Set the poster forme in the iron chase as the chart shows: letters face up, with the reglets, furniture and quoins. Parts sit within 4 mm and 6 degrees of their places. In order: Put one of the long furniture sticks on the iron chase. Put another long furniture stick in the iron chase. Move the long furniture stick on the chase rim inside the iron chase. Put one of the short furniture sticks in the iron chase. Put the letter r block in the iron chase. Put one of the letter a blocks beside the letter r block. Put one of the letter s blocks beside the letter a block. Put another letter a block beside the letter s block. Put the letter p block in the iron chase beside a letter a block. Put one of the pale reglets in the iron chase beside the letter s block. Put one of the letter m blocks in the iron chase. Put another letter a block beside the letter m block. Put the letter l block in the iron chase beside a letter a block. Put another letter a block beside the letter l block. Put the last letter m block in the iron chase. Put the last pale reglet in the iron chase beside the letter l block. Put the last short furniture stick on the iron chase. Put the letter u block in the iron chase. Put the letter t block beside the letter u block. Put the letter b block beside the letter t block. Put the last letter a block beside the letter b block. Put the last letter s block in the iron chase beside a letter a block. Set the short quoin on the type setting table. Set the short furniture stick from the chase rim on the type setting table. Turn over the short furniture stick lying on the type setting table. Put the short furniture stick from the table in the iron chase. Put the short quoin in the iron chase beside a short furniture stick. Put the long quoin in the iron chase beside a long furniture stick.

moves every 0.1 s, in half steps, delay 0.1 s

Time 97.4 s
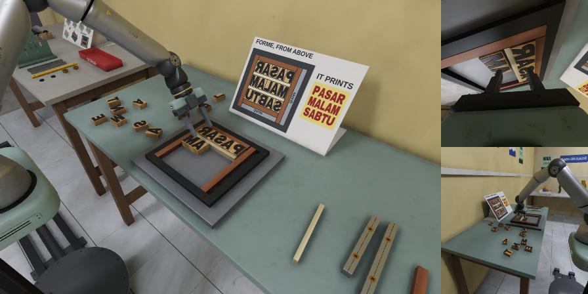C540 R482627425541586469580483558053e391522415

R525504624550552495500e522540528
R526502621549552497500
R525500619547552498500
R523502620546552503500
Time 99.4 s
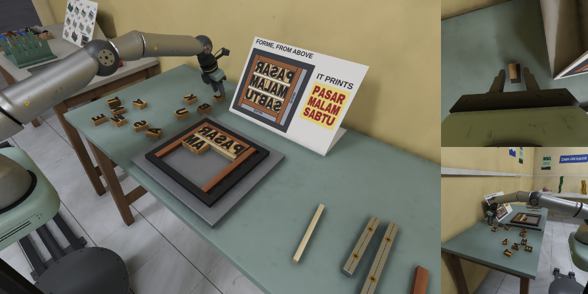C540 R495637502527594522564500423040e411568432

R502506499
hold
hold
R500500500500500500476
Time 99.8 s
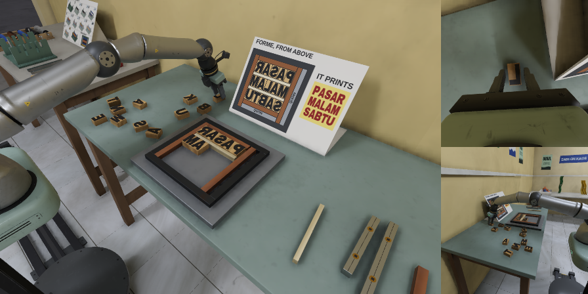C540 R495639502527594522563500423040e412569432

hold
hold
hold
R500496500
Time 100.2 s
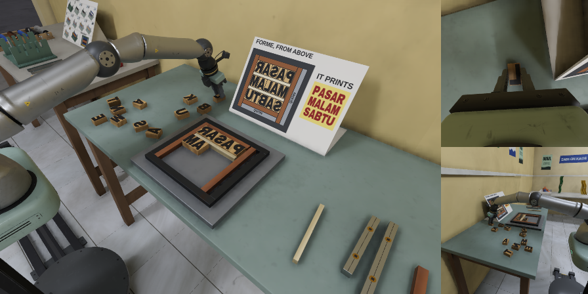C540 R495639502527594522563500423027e412569432

R500480500
R499462498
R499450487
R499446472501498502500
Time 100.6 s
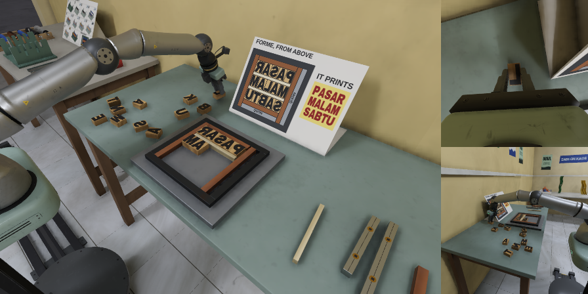C540 R495633502527594522564500423027e411567431

R495450441
R493462414500496500500
R488478401
R487494399498496501500
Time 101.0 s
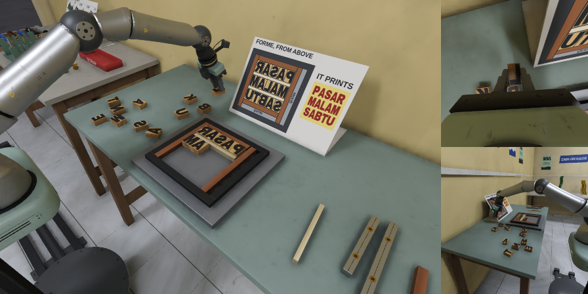C540 R495623487526594524565501424027e408548425

R489500399498494501500
R490500396
R490500396499496503500e492448449
R489500399499496503500
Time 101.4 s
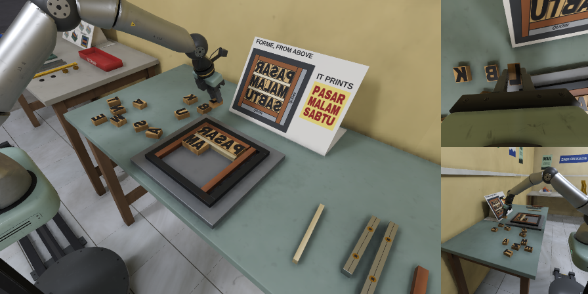C540 R492623464525594524568500426027e405531413

R491500398500496500500
R494500395500496500500
R494500395498496501500
R493500397498494501500
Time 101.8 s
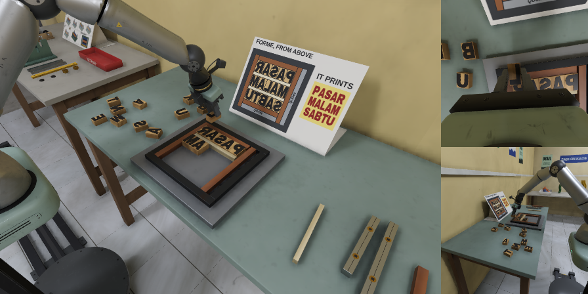C540 R491623440524594525570501429027e404521400

R490500396
R488502397501496502500
R490504407500496500500
R493510421500496500500
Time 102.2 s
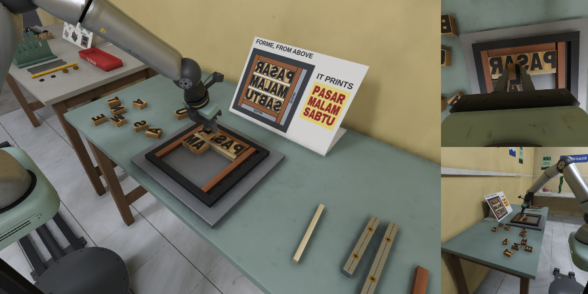C540 R488624417523594525573500431027e404515386

R494516444
R498518464
R499512483
hold
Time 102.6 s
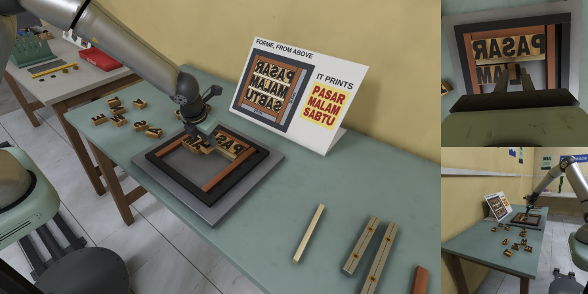C540 R488627406523594526574501432027e405514379

hold
R500500500500498500500
hold
hold
R502512499500502500500
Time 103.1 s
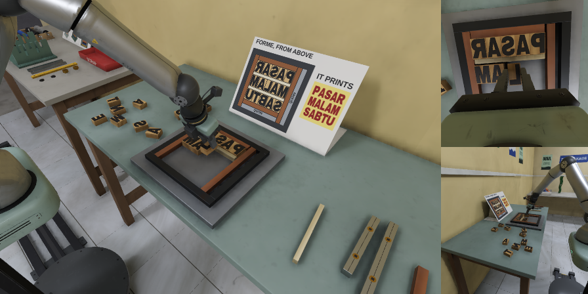C540 R488627406523594526574501433027e405514378

R505524496500504500500
R503530497
R502526499
R501516502
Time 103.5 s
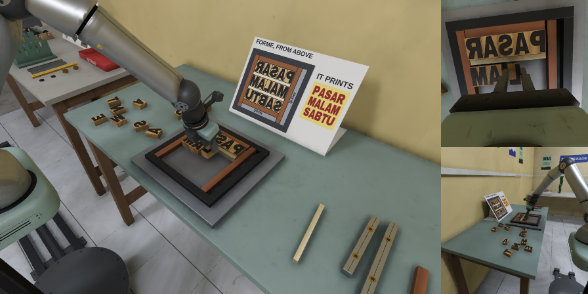C540 R488631405523594526573501432027e408516378

R501506502500500500515
R498502501500500500504
hold
R500498500505500507500
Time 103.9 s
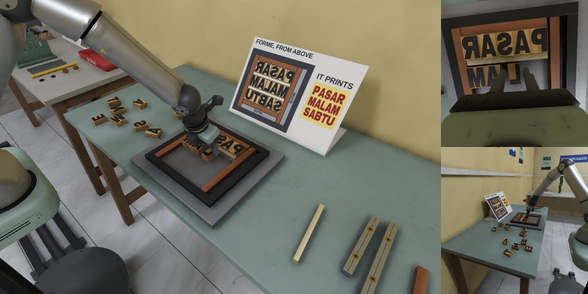C540 R488634406523594525573501432031e409517378

R502498499512500513500
R501498497514500514500
R499498498514500514500
R500498500512500514500
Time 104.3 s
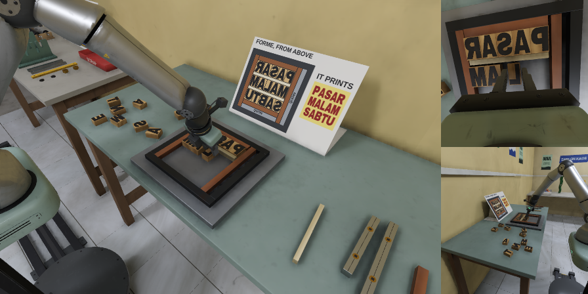C540 R488633405516593532573511432031e412519375

R502500499512500514500
R500498500514500514500
R500496500514500514500
R493500505511500511500
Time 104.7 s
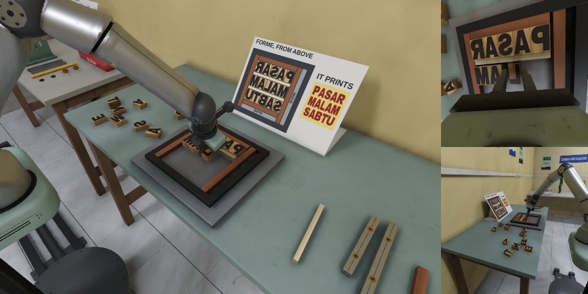C540 R488633405506591541571525434031e416522371

R486500514507500508500
R485500515
R487500512
R492500507
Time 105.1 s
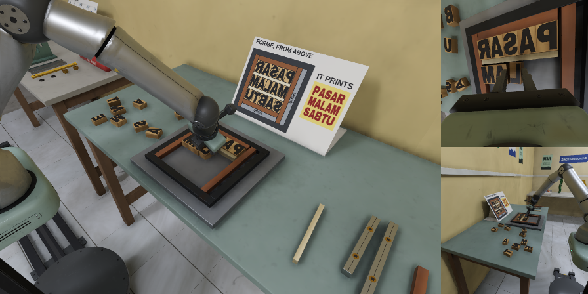C540 R486633408500589546569533436031e417523369

hold
R502492499
R505484496
R504478494e492492506
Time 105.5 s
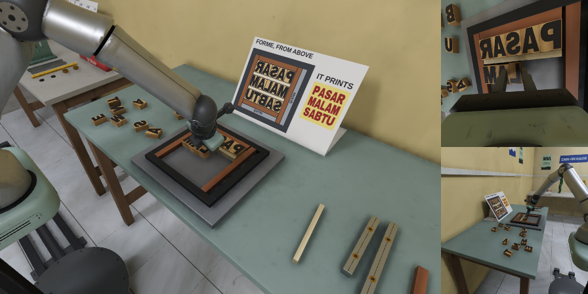C540 R485632408500589546569533436031e416522369

R497478497498498501500
R477482514495494498500
R457490526489488494500
R438498538484482492500
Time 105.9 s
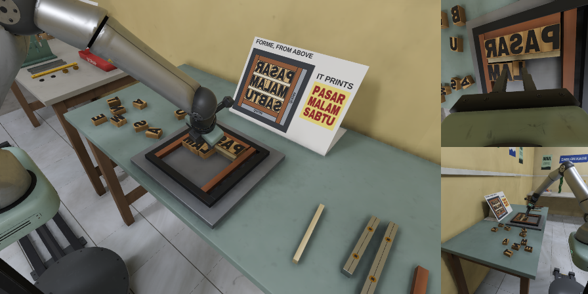C540 R484628409500589545570532437031e413519371

R426502547479478491531
R422502551477478492500
R420500552478476494500
R421500550479476496500
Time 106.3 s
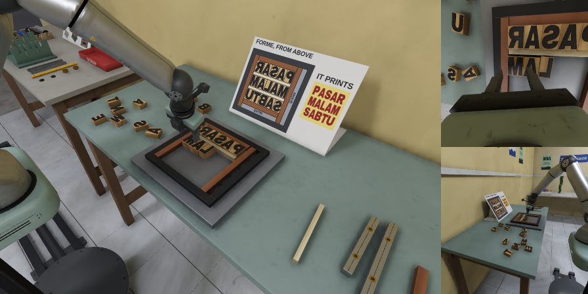C540 R468628419500595531581518445062e402513380

R420502548479476496500
R421504550479476496500
R422506553480476498500
R429512548480478499500
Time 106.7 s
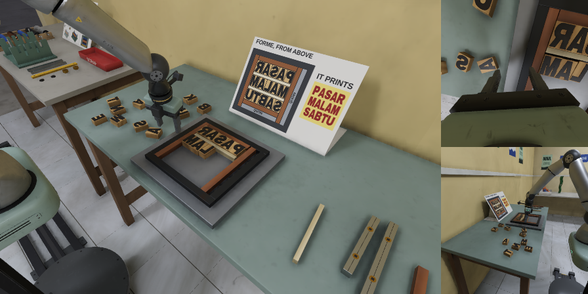C540 R450628430500599515591506459062e391509389

R439516540482480499500
R458522528487484499500
R475522517491490499500
R488514507
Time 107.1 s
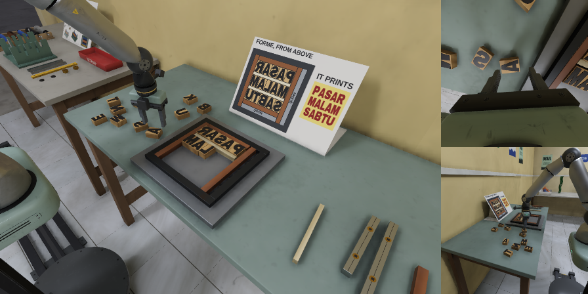C540 R437631438500600502596501473062e386509397

hold
R500500500501498502500
hold
R500500500500500500500
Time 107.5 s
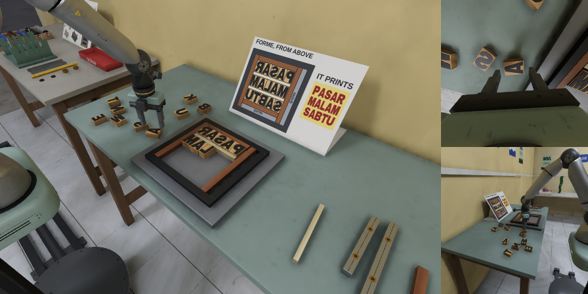C540 R435633439500600501597500475062e386510399

hold
R500502500
R498516501
R496528500
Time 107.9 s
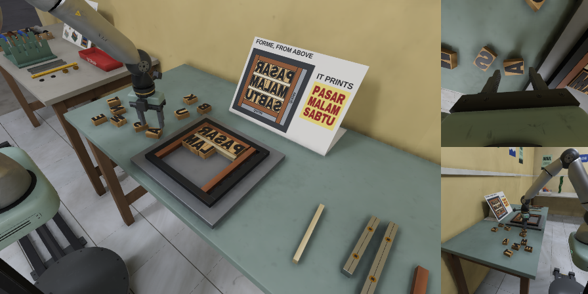C540 R435633439500600501597500475062e386510399

R497528499
R499524498
R499514498
R499504498500502500476
